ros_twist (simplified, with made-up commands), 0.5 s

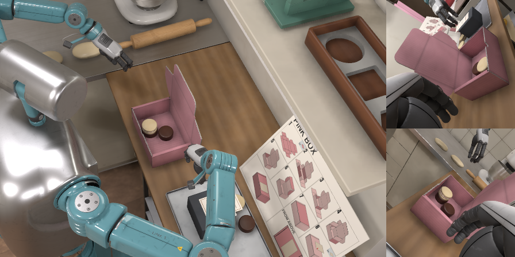R 402 -185 1054, 1 0 -100, 17 99 0, 66, tips 15 6 125, 21 88 125, 4 87 125. L 408 291 1061, 30 -6 -95, -35 92 -17, 36, tips 15 -21 124, 21 -72 125, 4 -72 125. Base. Camera -64 -740 2353, 35 44 -83, 83 -55 6

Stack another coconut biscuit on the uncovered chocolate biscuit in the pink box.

right_twist: {linear: {x: 0.172, y: -0.076, z: -0.046}, angular: {x: 0.00, y: 0.00, z: 0.27}}
right_gripper: {position: 0.066}
right_thumb: {thumb_x: 0.000, thumb_y: 0.000, thumb_z: 0.000}
right_index: {index_x: 0.000, index_y: 0.000, index_z: 0.000}
right_middle: {middle_x: 0.000, middle_y: 0.000, middle_z: 0.000}
left_twist: {linear: {x: 0.000, y: 0.000, z: 0.000}, angular: {x: 0.00, y: 0.00, z: 0.00}}
left_gripper: {position: 0.036}
left_thumb: {thumb_x: 0.000, thumb_y: 0.000, thumb_z: 0.000}
left_index: {index_x: 0.000, index_y: 0.000, index_z: 0.000}
left_middle: {middle_x: 0.000, middle_y: 0.000, middle_z: 0.000}
cmd_vel: {linear: {x: 0.000, y: 0.000}, angular: {z: 0.000}}
